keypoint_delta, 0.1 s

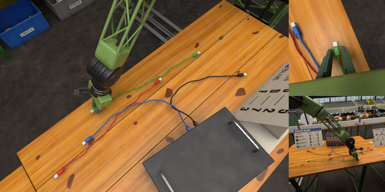R -240 721 275, -36 91 -22, -52 0 86, 25. Base. Camera 726, -4 91 42, 100 4 0

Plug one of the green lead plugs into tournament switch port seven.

R500500500490500516510500484 B500500500
